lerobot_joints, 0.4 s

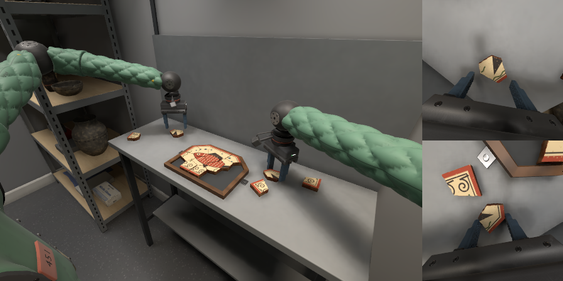R joints 100 49 -99 110 95 -86 -89, 735 -207 841, 0 0 -100, 50 87 0, 54. L joints 120 51 -124 107 -75 76 84, 754 302 860, 0 0 -100, -58 81 0, 78. Torso joints 473. Base. Camera 186 -370 1286, 67 54 -51, 62 -79 -2
{"right_j1.pos": 99.8, "right_j2.pos": 48.8, "right_j3.pos": -98.6, "right_j4.pos": 110.3, "right_j5.pos": 94.9, "right_j6.pos": -86.2, "right_j7.pos": -89.0, "right_grip.pos": 49, "left_j1.pos": 120.0, "left_j2.pos": 51.1, "left_j3.pos": -123.6, "left_j4.pos": 107.0, "left_j5.pos": -75.1, "left_j6.pos": 75.7, "left_j7.pos": 84.5, "left_grip.pos": 71, "t1.pos": 473.1, "forward.pos": 0.0, "left.pos": 0.0, "turn_left.pos": 0.0}

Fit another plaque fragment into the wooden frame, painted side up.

{"right_j1.pos": 100.0, "right_j2.pos": 48.7, "right_j3.pos": -98.4, "right_j4.pos": 110.3, "right_j5.pos": 95.2, "right_j6.pos": -86.6, "right_j7.pos": -89.0, "right_grip.pos": 38, "left_j1.pos": 120.0, "left_j2.pos": 51.1, "left_j3.pos": -123.6, "left_j4.pos": 107.0, "left_j5.pos": -75.1, "left_j6.pos": 75.7, "left_j7.pos": 84.5, "left_grip.pos": 71, "t1.pos": 473.1, "forward.pos": 0.0, "left.pos": 0.0, "turn_left.pos": 0.0}
